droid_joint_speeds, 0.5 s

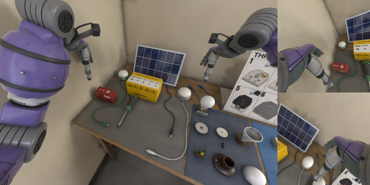R joints 99 87 -65 118 60 -76 69, 480 -417 205, 5 7 -100, 83 -56 0, 96, tips 15 -12 123, 21 106 124, 4 106 125, -13 107 122. L joints 86 9 -31 101 19 -114 35, 580 58 243, 0 0 -100, -100 0 0, 96, tips 15 12 123, 21 -106 124, 4 -106 125, -13 -107 122. Torso joints 409. Base. Camera 172 -24 488, 66 -19 -72, -28 -96 0

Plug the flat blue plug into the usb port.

[0.00, 0.00, 0.00, -0.02, 0.00, 0.02, -0.01, 0.00, 0.000, 0.000, 0.000, 0.000, 0.000, 0.000, 0.000, 0.000, 0.000, 0.000, 0.000, 0.000, 0.01, -0.01, -0.01, -0.02, -0.01, 0.01, 0.00, 0.00, 0.000, 0.000, 0.000, 0.000, 0.000, 0.000, 0.000, 0.000, 0.000, 0.000, 0.000, 0.000, 0.000, 0.006, -0.011, 0.022]
